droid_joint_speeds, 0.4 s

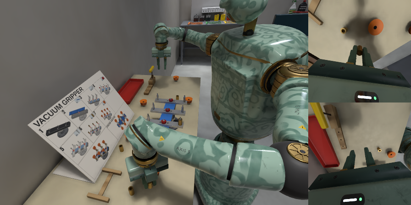R joints 96 82 -70 129 -127 129 109, 358 -360 180, 1 -1 -100, -95 31 -1, 28. L joints 96 51 -89 89 121 -106 -9, 545 308 79, 1 -1 -100, -99 -17 -1, 17. Torso joints 285. Base. Camera 545 597 566, -10 -83 -55, -98 17 -7

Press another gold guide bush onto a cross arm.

[0.00, 0.00, 0.00, 0.00, 0.00, 0.00, 0.00, 0.74, 0.40, -0.07, -0.15, 0.59, 0.34, -0.15, 0.74, 1.00, 0.000, 0.000, 0.000, 0.000]
